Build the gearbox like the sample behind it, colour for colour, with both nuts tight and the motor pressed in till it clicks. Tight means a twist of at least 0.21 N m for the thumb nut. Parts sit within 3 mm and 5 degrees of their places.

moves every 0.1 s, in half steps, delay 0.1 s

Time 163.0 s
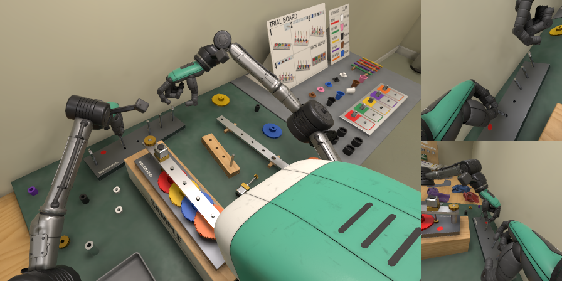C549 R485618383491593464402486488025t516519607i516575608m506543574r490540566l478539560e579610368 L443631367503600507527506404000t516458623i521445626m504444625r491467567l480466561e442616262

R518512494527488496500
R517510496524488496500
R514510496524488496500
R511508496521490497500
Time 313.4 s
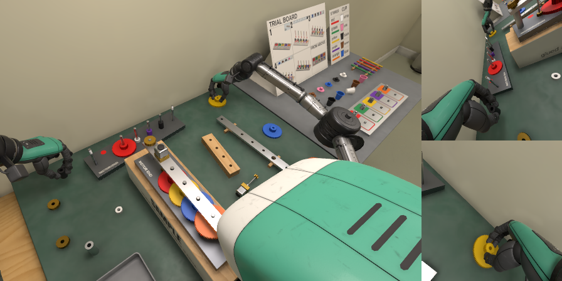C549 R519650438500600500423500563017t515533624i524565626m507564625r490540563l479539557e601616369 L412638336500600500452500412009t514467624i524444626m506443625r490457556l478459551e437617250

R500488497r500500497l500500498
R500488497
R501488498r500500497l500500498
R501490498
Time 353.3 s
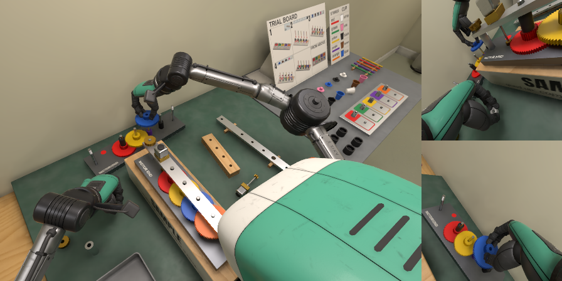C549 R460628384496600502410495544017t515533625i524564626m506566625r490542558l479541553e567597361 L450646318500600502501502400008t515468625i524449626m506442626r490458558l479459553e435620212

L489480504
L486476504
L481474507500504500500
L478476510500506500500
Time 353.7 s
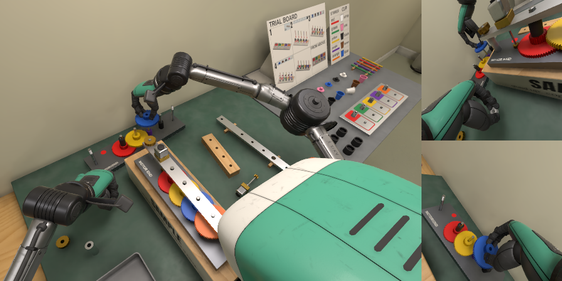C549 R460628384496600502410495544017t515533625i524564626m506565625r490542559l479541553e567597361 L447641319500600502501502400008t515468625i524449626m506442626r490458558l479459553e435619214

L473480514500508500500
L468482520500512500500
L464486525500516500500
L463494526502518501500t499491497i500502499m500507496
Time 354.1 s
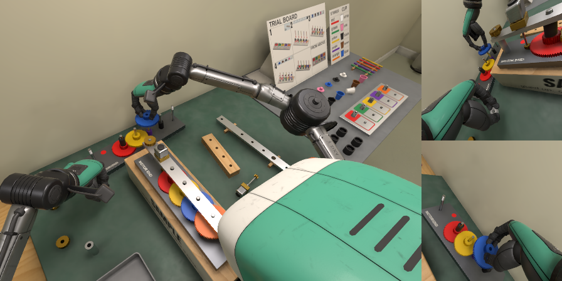C549 R460628384496600502410495544017t515533625i524564626m506565625r490542559l479541553e567597361 L440637323501600502493502400008t515468625i524449626m506442626r490458558l479459553e434619219

Rt500506498m500499500 L463496526502520501500t499490497i500503499m500508496
L463496526500520500500t499489497r500499499l500499499
L463496526500520500500m500507497
L463494526502518501500r499499498e501492540
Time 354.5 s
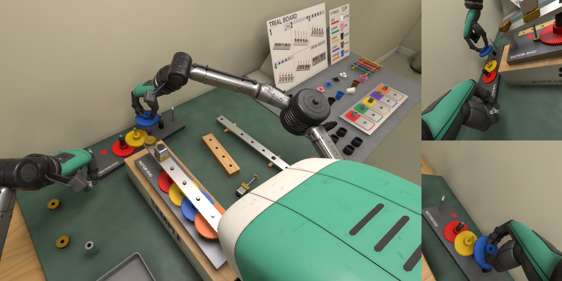C549 R460628384496600502410495544017t514533624i524564626m506566626r490542559l479541553e567597361 L432636329501600502478502402007t514468625i524450625m506443626r490458558l479459552e434619227

L467494524502516501500i499501499l500500499
L472496521500516503500
L475496518499514502500
L477496515500510500500
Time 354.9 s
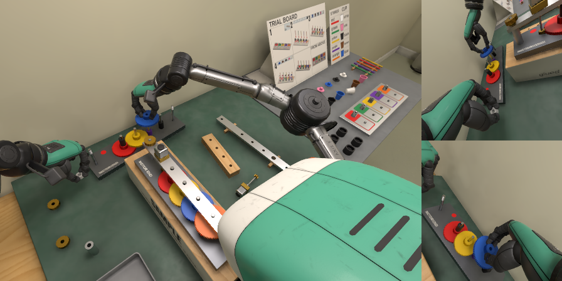C549 R460628384496600502410495544017t514533624i524564626m506566626r490542559l479541553e567597361 L424635334501600501465502406007t514468625i524449625m506442626r490457556l478458551e435618238

L483498512500508500500
L488498508502508501500t500491498
L493496505t500492498i500501500m499506497r500500501
L496498502500502500500l501500501
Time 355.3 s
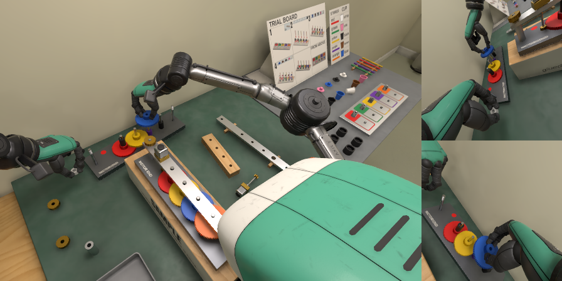C549 R460628384496600502410496544017t514533624i523564626m506566626r490542559l479541553e567597361 L421635336501600502460502409008t514468625i524449625m506442626r490457556l478458551e435617242

L497498500m500507497r500500502
hold
hold
hold
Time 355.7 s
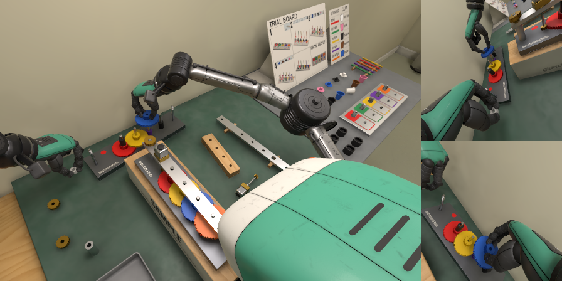C549 R460628384496600502410496544017t514533624i524564626m506566626r490542559l479541553e567597361 L421635337501600502459502409008t514468625i524449625m507442626r490457558l479458552e435617243

R501500498500496500500
R501500498502492501500
R500502500
R500502500
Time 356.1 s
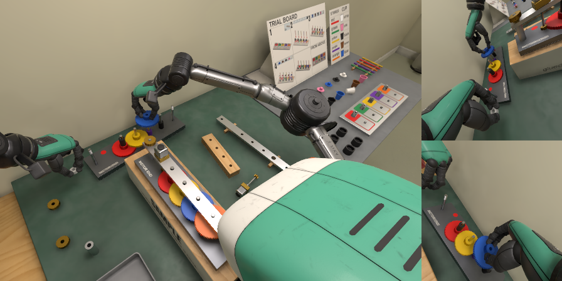C549 R460628384495600503409495541017t514533624i523564626m506566626r490542559l479541553e567597361 L421635337501600502459502409008t514468625i524449625m507442626r490457558l479458552e435617243

R500504500
hold
R501502498
hold
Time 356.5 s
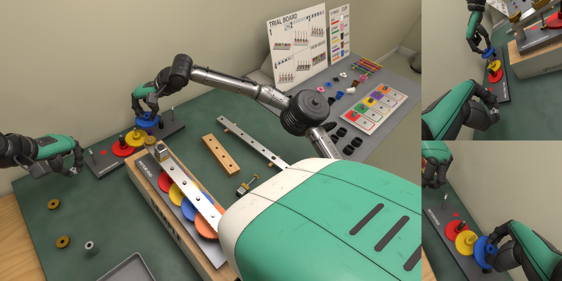C549 R460629384495600503409495541017t514533624i523564626m506566626r490542559l479541553e567598362 L421635336501600502459502409008t514468625i524449625m507442626r490457558l479458552e435617243

R500500500
hold
Lt501492498m499507497r500501500l500501501
Ri500497499m500498499
hold
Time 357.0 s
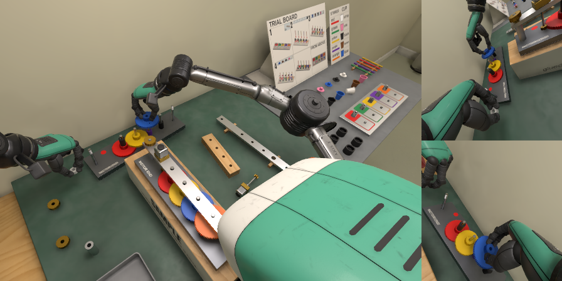C549 R460630384495600502409495541017t514533624i524564626m506566626r490542559l479541553e567598362 L421635336501600502459502409008t515468625i524449625m506442626r490458558l478459553e435617243

hold
R501500498
R501502498
R503502500
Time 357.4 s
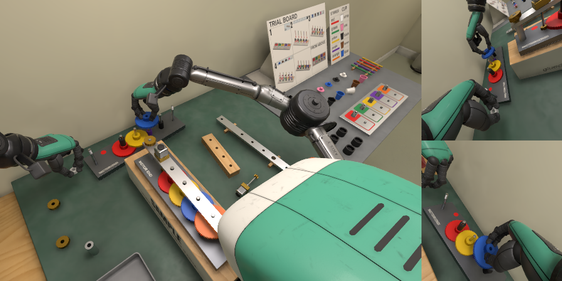C549 R460630384495600503409495541017t514533624i524564626m506566625r490542559l479541553e567598362 L421635336501600502459502409008t515468625i524449625m506442626r490458558l478459553e435617243

R502502501
R500502500
R498502499
R501502498
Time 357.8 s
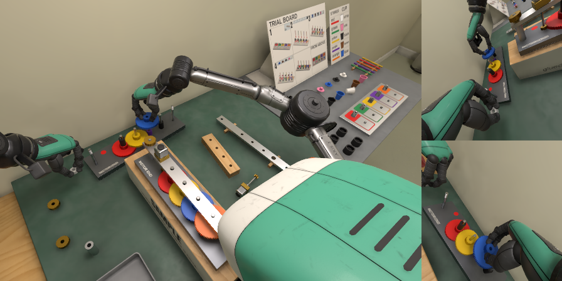C549 R460631384495600502409495541017t514533624i524564626m506566625r490542559l479541553e568598362 L421635337501600502459502409008t515468625i524449625m506442626r490458558l478459553e435617243

hold
R500500500
hold
hold
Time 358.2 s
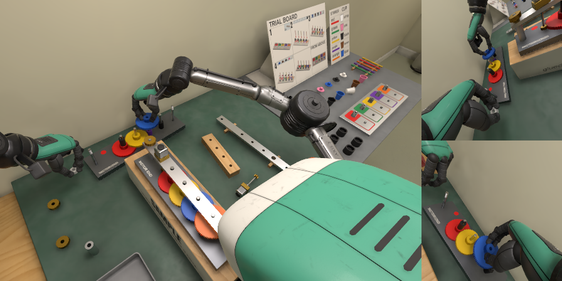C549 R460631384495600502409495541017t514533624i524564626m506566625r490542559l479541553e568599362 L421635337501600502459502409008t515468625i524449625m506442626r490458558l478459553e435617243

hold
R503500500
R503502500
R503506500
R501508498
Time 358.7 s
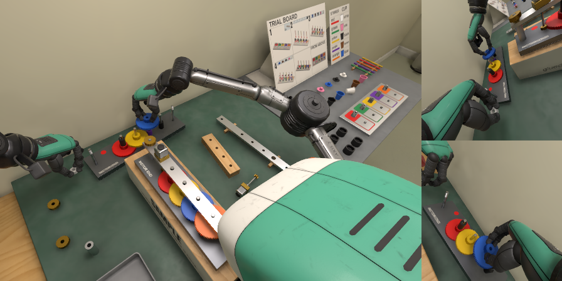C549 R460632384495600502409495541017t514533624i524564626m506566625r490542559l479541553e568599362 L421635336501600502459502409008t515468625i524449625m506442626r490458558l478459553e435617243

R500510500
R500512500
R501514498
R501514498
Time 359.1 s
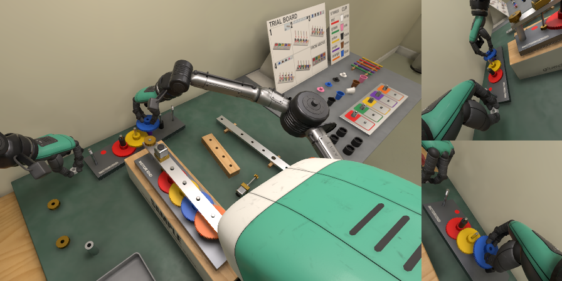C549 R460634384495600503409495541017t514533624i524564626m506566625r490542559l479541553e568600363 L421635336501600502459502409008t515468625i524449625m506442626r490458558l478459553e435617243

R501514498
R501512498
R500510500
R500508500
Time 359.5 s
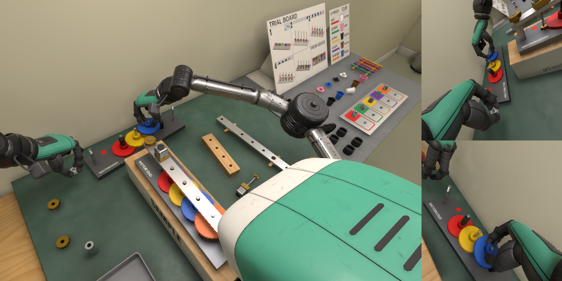C549 R461637384495600502409495541017t514533624i524564626m506566625r490542559l479541553e569601363 L421635337501600502459502409008t515468625i524449625m506442626r490458558l478459553e435617243

R501506498
R501504498
Lt499492498
hold
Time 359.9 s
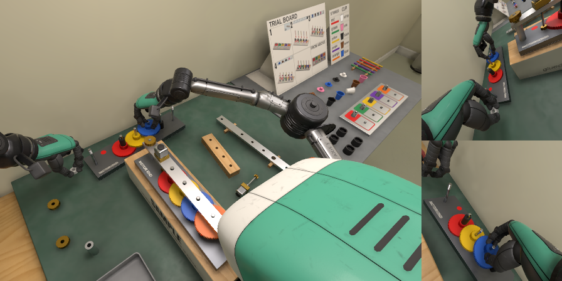C549 R461639384495600503409495541017t514533624i524564626m506566625r490542559l479541553e569602363 L421635336501600502459502409008t515468625i524449625m506442626r490458558l478459553e435617243

hold
R501500498
R500502500
R500504500
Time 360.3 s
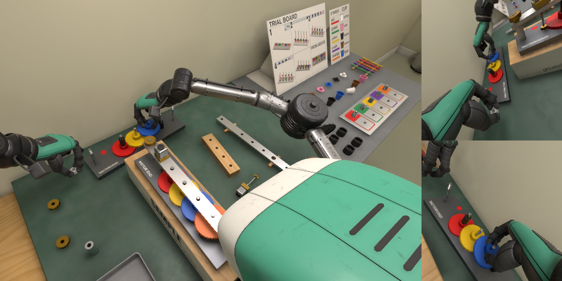C549 R461639384495600503409495541017t514533624i524564626m506566625r490542559l479541553e569602363 L421635336501600502459502409008t515468625i524449625m506442626r490458558l478459553e435617243

R500506500
R500506500
R500504500
R500502500
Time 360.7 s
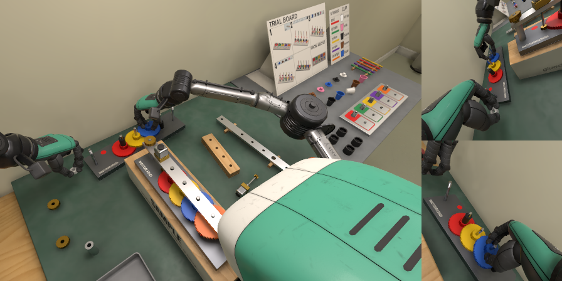C549 R460640384495600502409495541017t514533624i524564626m506566625r490542559l479541553e569603363 L421635336501600502459502409008t515468625i524449625m506442626r490458558l478459553e435617243

hold
R500500500
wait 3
Rt501503499i500498499m500499499
Rt500499500i500499500m500499500
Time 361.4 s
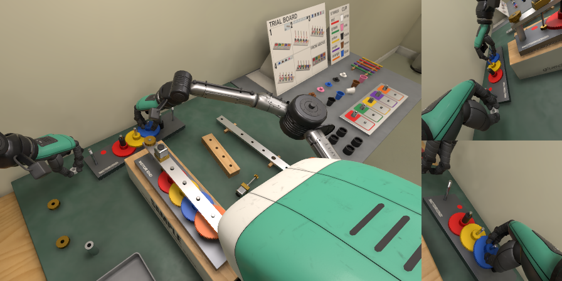C549 R460641384495600502409495541017t514533624i524564626m506566625r490542559l479541553e569603363 L421635336501600502459502409008t515468625i524449625m506442626r490458558l478459553e435617243

Ri500501500m500501500
Rt500498500i500502500m500502500
Rt500498500i500503500m500503500
Rt500497500i500503500m500503500
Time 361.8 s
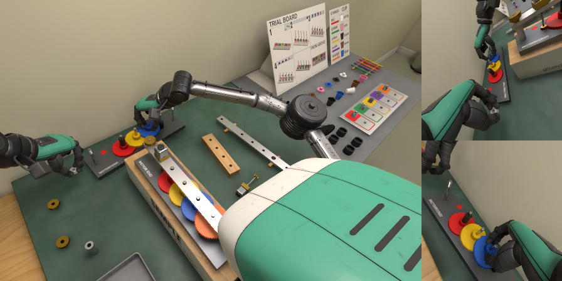C549 R460641384495600503409495541020t514531624i524565626m506567625r490542559l479541553e569603363 L421635336501600502459502409008t515468625i524449625m506442626r490458558l478459553e435617243

Rt500489500i500508500m500508500r500500502l500500502
Rt501487500i499509500m500508500r500500503l500499504
Rt501490500i499507500m500505500r500501504
Rm500501500r500500502l500499504
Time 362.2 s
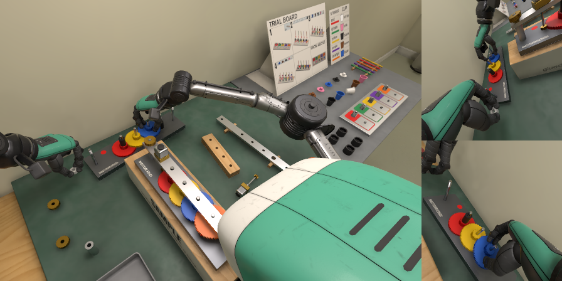C549 R460641384495600502409495541039t515521624i524574626m506575625r490542561l479540556e569603363 L421635336501600502459502409008t515468625i524449625m506442626r490458558l478459553e435617243

Rt500499500r500500502
hold
Rr500500502l501500501
Rr500499501
Rr500499501
Rr500499501
hold
Rr500499501
R501494498r500499501
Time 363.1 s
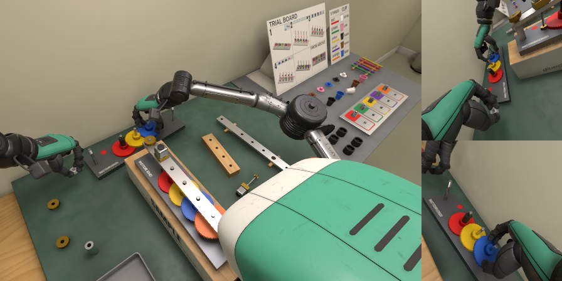C549 R460641384495600502409495541042t515518624i523575626m506575625r490541565l479539559e569603363 L421635336501600502459502409008t515468625i524449625m506442626r490458558l478459553e435617243

R501484498
R500472500
R500462500
R501452498e495476493
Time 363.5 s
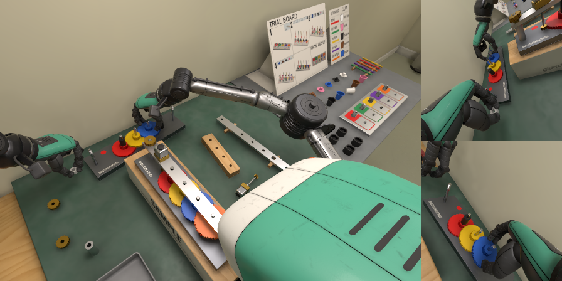C549 R460638384495600502409495541042t515518624i523575626m506575625r490540566l479539559e568602363 L421635337501600502459502409008t515468625i524449625m506442626r490458558l478459553e435617243

R508448499501498498500
R517448504 L500496500
R533454507500496500500 L502488501e502488501
R558470509499494502500 L505486504500498500500
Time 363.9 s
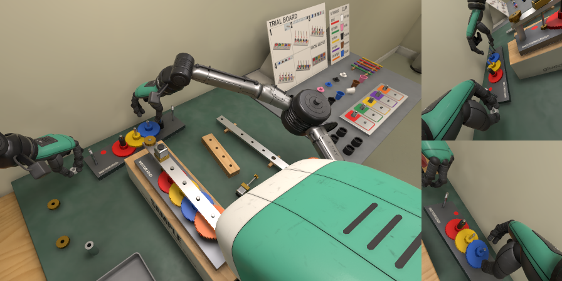C549 R462627385496600503408495540042t515518624i523575626m506575625r490540566l479539559e569597362 L421635337501600502459502409008t515468625i524449625m506442626r490458558l478459553e435618243

R576484512497492500500 L505480507
R585496516498490499500 L506476508500496500500
R588500516498490499500e581510515 L507470511500494500500
R591498513498490499500 L510466513500494500500
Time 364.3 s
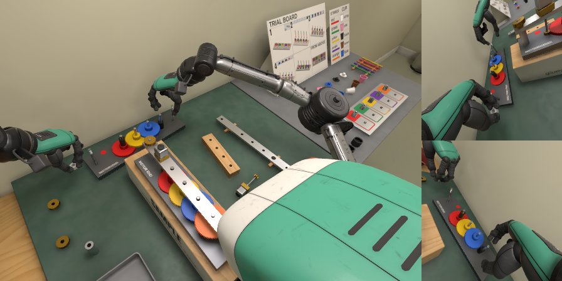C549 R479623388495600502406495534042t515518624i523575626m506575625r490540566l479539559e588598367 L422630338501600502462502408008t515468625i524449625m506442626r490458558l478459553e436614245

R590496510498488499500 L516470521500492500500
R590498507498488499500 L524478530500490500500
R590502502498488499500 L532488537499488502500
R589504496498486499500e579514490 L538496542500488500500
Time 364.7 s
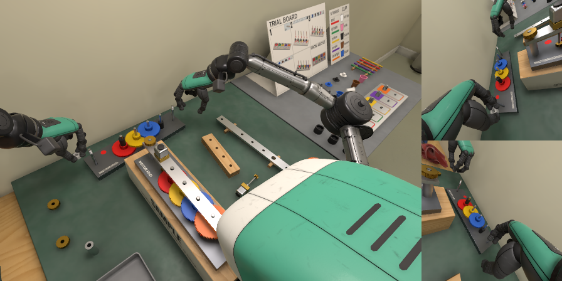C549 R497623389495600502404495527042t515518624i523575626m506575625r490540566l479539559e601601367 L425625343501600502467502406008t515468625i524449625m506442626r490458558l478459553e437612249

R588506488498482499500 L540500546502486501500
R586508481498480499500 L541500547502486501500e511488525
R585510477498480499500 L543498549500486500500
R587508474500480500500 L540498549500486500500
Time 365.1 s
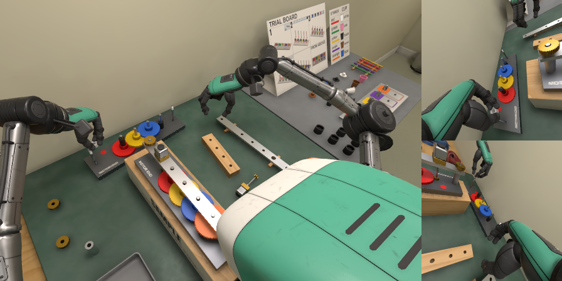C549 R516624387495600501401495515042t515518624i523575626m506575625r490540566l479539559e618605364 L433624353500600502476502403008t515468625i524449625m506442626r490458558l478459553e439611254

R587508474498480499500 L540500549500486500500
R587506474498480499500 L539498550502484501500
R588506472498478499500 L537498549502484501500
R590506473498478499500 L538500548502486501500
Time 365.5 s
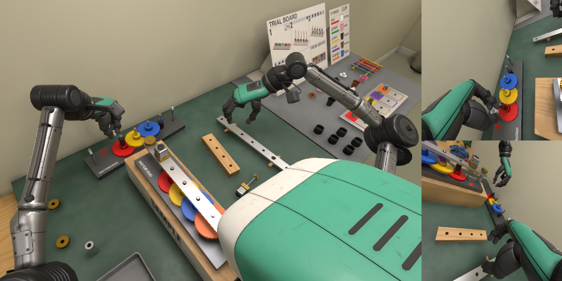C549 R537626381495600501400495498042t515518624i523575626m506575625r490540566l479539559e637611354 L443624365500600501489501401008t515468625i524449625m506442626r490458558l478459553e445608265

R590508473498480499500 L538498548502486501500t499492498
R590510473498480499500 L537498549500486500500
R589510475498480499500 L537500546500486500500e532484537
R589510475498480499500 L537500544502486501500m500508497
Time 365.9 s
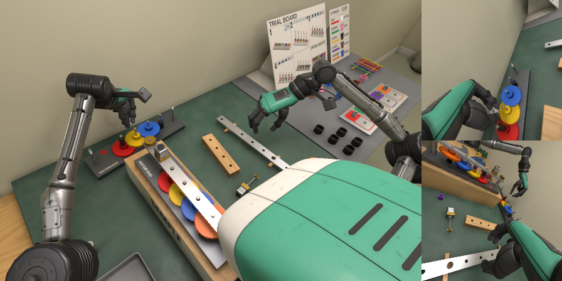C549 R556628375495600500402495483042t515518624i523575626m506575625r490540566l479539559e649615343 L452624376500600501500501400008t515468625i524449625m506442626r490458558l478459553e452605273

R587510474498480499500e538522451 L535500539502488501500t499491497m500508496
R587508474498478499500 L530500533502490501500t499490497r500499499l500499499
R586506475498478499500 L521506525500492500500
R586508475500480497500 L513512516m499507497
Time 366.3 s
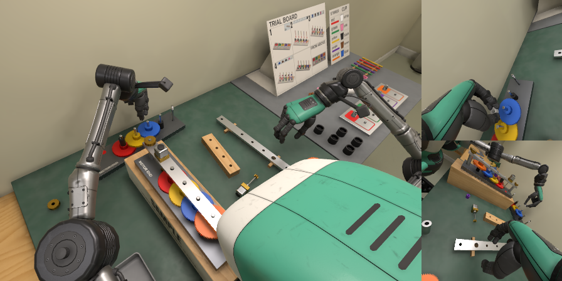C549 R573630370495600499405495470042t515518624i523575626m506575625r490540566l479539559e656619334 L458625383500600501507501400008t515468625i524449625m507443626r490458558l478459553e457604279

R585516477500484497500e524522452 L508518506502498501500r500500499
R578526479498486499500 L505520504503498500500
R567538483498490499500 L502514501
R556552486 L498514499
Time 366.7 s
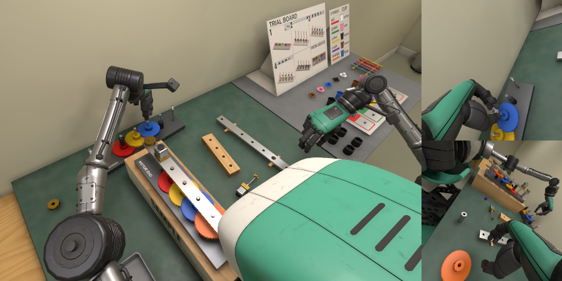C549 R591633365495600499409495458042t515518624i523575626m506575625r490540566l479539559e661624323 L460627386500600502510502401007t515468625i524449625m506442626r490458557l478459552e458604280

R539552491 L498504499
R526548493
R515542494
R507536498
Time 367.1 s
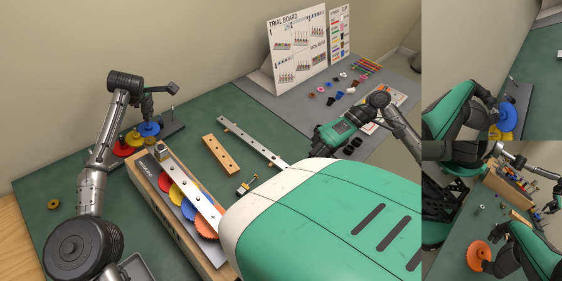C549 R601645362496600498410495457042t515518624i523575626m506575625r490540566l479539559e665627311 L460630385500600502510502401007t515468625i524449625m506442626r490458557l478459552e457606279

R501528498 L500500500
R500518500
R499508502
hold
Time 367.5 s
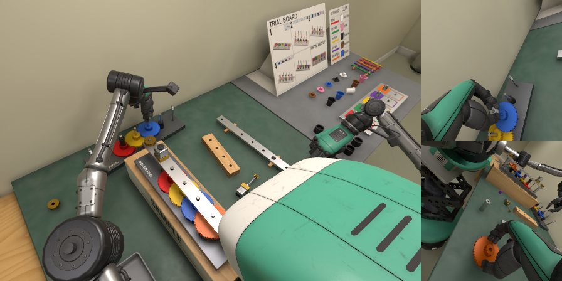C549 R601650362496600498410496457042t515519624i523575626m506575625r490540566l479539559e665627310 L460630385500600502510502401007t515468625i524449625m506442626r490458557l478459552e457606279

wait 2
R500504500
Rt500504501i500494500m500495500
Rt500504500
R500506503i500494500m500495500
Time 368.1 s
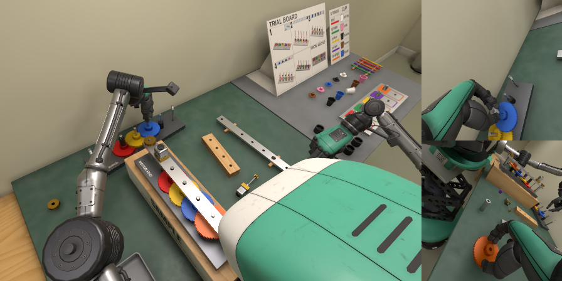C549 R601650362497600499410497457039t515519624i523573626m506573625r490540566l479539559e665627310 L460630385500600502510502401007t515468625i524449625m506442626r490458557l478459552e457606279

R499506502t500506500i500494500m500495500e499508502
Rt499505500i500494500m500495500
Ri500494500m500495500
Rt499505500m500495500
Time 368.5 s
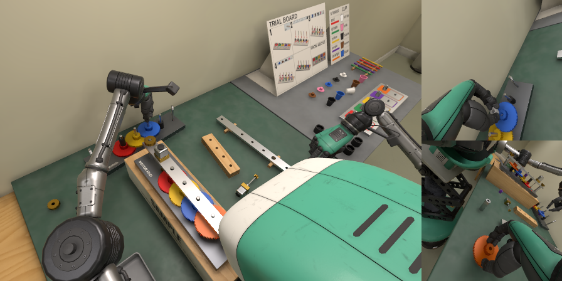C549 R601650362497600499410497457030t515522625i524566626m506567625r490540566l479539559e665628310 L460630385500600502510502401007t515468625i524449625m506442626r490458557l478459552e457606279

Rt500506500i500499499m500499500
hold
Rt500508499
Rt500509500
Rt500509499
Ri500499500
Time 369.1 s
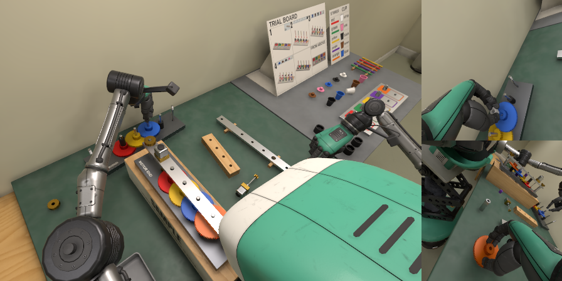C549 R601650362497600499410497456027t515524625i524566625m507566626r490540566l479539559e665628310 L460630385500600502510502401007t515468625i524449625m506442626r490458557l478459552e457606279

Rt500509499
hold
R500504500
R500502500t500507500
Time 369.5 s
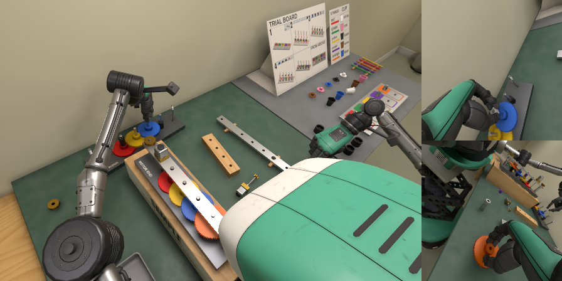C549 R601650362497600499410497456023t515528625i524566626m507566626r490540566l479539559e665628310 L460630385500600502510502401007t515468625i524449625m506442626r490458557l478459552e457606279

R500500500t500507500
R500496500
R500492500t500504498i499498499m500497499
R500488500t500507497i499495499m500495498r500500498l500500499 Lt500491498
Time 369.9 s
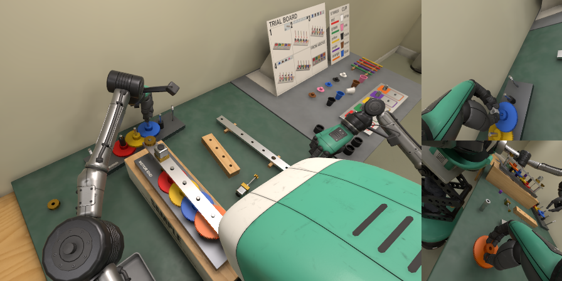C549 R601650362497600498410496456019t515533626i524566626m507567626r490540566l479539559e665628310 L460630385500600502510502401007t515468625i524449625m506442626r490458557l478459552e457606279

R500488500t501509497i499494499m500494498r500500497l500500497
R500488500t501510497
R500488500r500500497
R500490500t501508498i500497499m499496499r500500497l501501498
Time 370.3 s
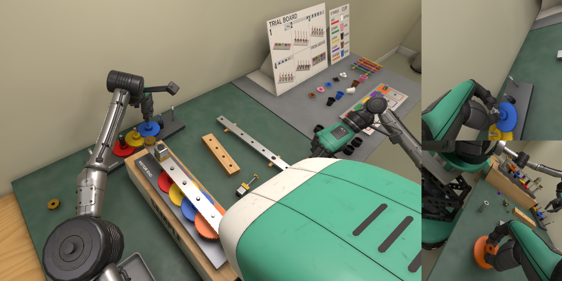C549 R601648362496600498410496457017t515533625i524565626m507565625r490540563l479539557e665627311 L460630385500600502510502401008t515468625i524449625m506442626r490458557l478459552e457606279

R500492500t500507498m499497499l500501498
R498492499r500500497l500500498
Rr500501498l500500498
R500496500l500501498
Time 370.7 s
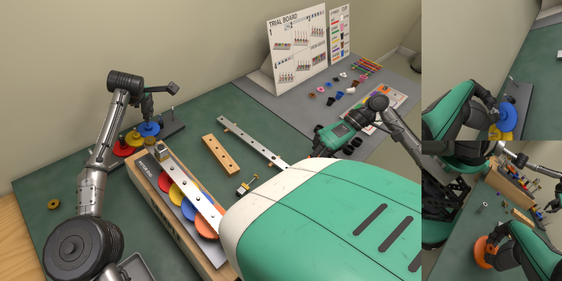C549 R601646362496600498410496457017t515533625i524565625m506566626r490540560l479540555e664627312 L460630385500600502510502401007t515468625i524449625m506442626r490458557l478459552e457606279

hold
hold
hold
R500498500
R499494502
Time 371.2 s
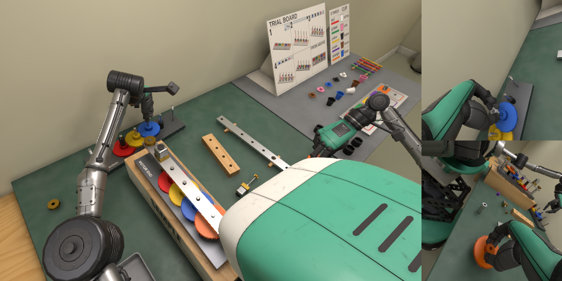C549 R601645362496600498410496457017t515533625i524565625m506566626r490541559l479541553e664627312 L460630385500600502510502401007t515468625i524449625m506442626r490458557l478459552e457606279

R495490503
R489486507
R487480510
R485476511
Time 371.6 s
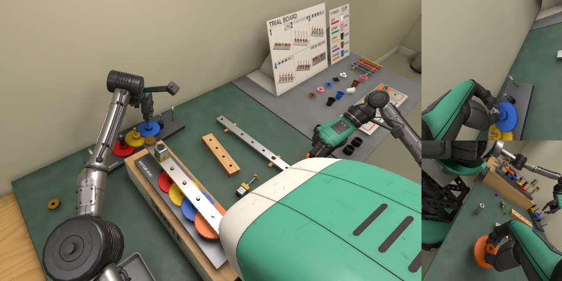C549 R599643363496600498410496456017t515533625i524565625m506566626r490541559l479541553e664626314 L460630385500600502510502401007t515468625i524449625m506442626r490458557l478459552e457606279

R478474513
R472472515
R467474517
R461480519e483492543
